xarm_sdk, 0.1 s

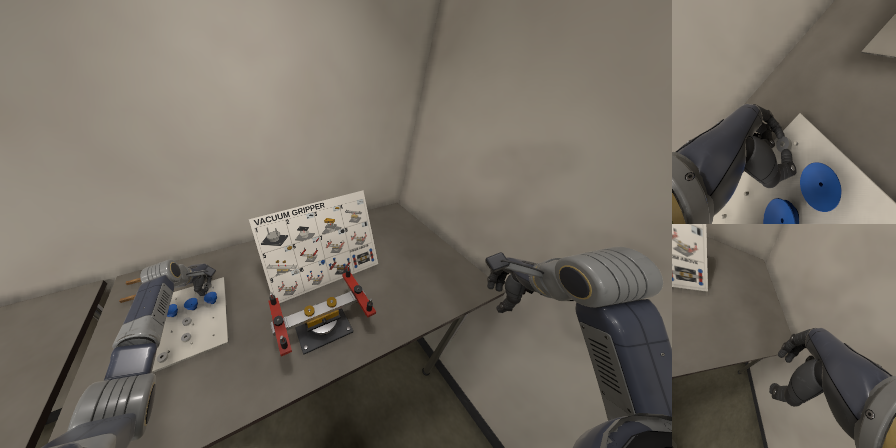R 393 -390 248, 0 0 -100, 92 -39 0, 44, tips 15 18 124, 24 76 125, 6 76 125, -10 40 66, -22 39 59. L 649 423 7, 0 0 -100, -100 -10 0, 9, tips 18 -29 107, 18 -63 108, 6 -44 69, -10 -40 61, -20 -39 55. Base. Camera 120 -6 684, 79 -5 -61, -7 -100 0
right.set_servo_cartesian([393.3, -390.1, 248.4, 180.0, 0.0, 67.1])
right.set_gripper_position(387)
right.move_thumb(14.6, 17.6, 124.2)
right.move_index(23.9, 76.4, 125.2)
right.move_middle(6.3, 76.2, 125.4)
right.move_ring(-9.8, 40.1, 65.9)
right.move_little(-21.5, 38.8, 59.3)
left.set_servo_cartesian([649.0, 423.4, 6.9, 179.8, -0.2, -84.5])
left.set_gripper_position(76)
left.move_thumb(17.8, -29.5, 106.6)
left.move_index(18.1, -62.7, 107.9)
left.move_middle(6.2, -43.6, 68.9)
left.move_ring(-9.6, -39.7, 61.3)
left.move_little(-20.4, -39.1, 55.2)
base.move(0.0, 0.0, 0.0)

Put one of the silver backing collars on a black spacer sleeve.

right.set_servo_cartesian([393.5, -390.0, 248.4, 180.0, 0.0, 67.1])
right.set_gripper_position(391)
right.move_thumb(14.7, 17.6, 124.2)
right.move_index(23.9, 76.4, 125.1)
right.move_middle(6.3, 76.9, 124.9)
right.move_ring(-9.9, 40.2, 65.9)
right.move_little(-21.3, 38.7, 59.3)
left.set_servo_cartesian([649.1, 423.5, 14.1, 179.9, -0.1, -84.5])
left.set_gripper_position(0)
left.move_thumb(18.2, -33.0, 105.1)
left.move_index(18.8, -58.1, 106.3)
left.move_middle(6.2, -43.5, 66.9)
left.move_ring(-9.6, -39.8, 59.1)
left.move_little(-20.5, -39.1, 53.8)
